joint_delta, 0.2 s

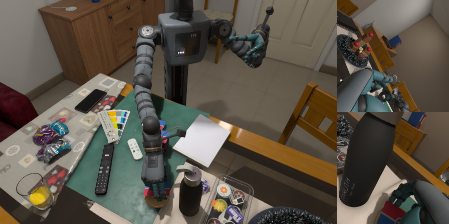R joints 68 18 -29 35 27 -51 25, 707 -256 49, 19 14 -97, 93 -33 14, 56, tips 15 11 124, 24 82 125, 6 82 126, -10 41 64, -22 40 58. L joints 16 45 26 141 88 -61 98, 365 130 357, 15 -99 6, -99 -14 10, 96, tips 15 12 123, 21 -106 124, 4 -106 125, -13 -107 122, -28 -104 102. Torso joints 630. Camera 1088 -322 789, -70 16 -70, 23 97 -1

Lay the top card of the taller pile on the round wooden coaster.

R499493502473501529492497t500501500i500500500m500499500r500500500l500500500 L500500500500500500500500
